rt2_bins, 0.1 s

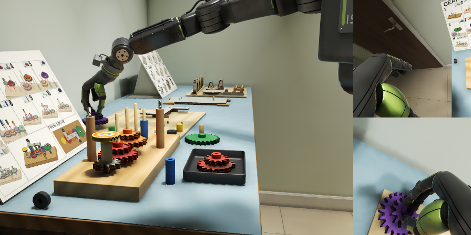R 493 -703 887, 0 0 -100, 68 -73 0, 15, tips 15 31 124, 23 62 125, 7 60 125, -10 40 59, -21 40 53. L 425 -46 1272, 0 0 -100, -100 0 0, 96, tips 15 12 123, 21 -106 124, 4 -106 125, -13 -107 122, -28 -104 102. Base. Camera 665 493 1108, -35 -91 -20, -93 36 0

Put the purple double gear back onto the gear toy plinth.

0 125 140 139 128 128 126 254 128 128 128 128 128 128 128 128 128 128 128 128 128 128 128 128 128 128 128 128 128 0 128 128 128 128 128 128 128 128 128 128 128 128 128 128 128 128 128 128
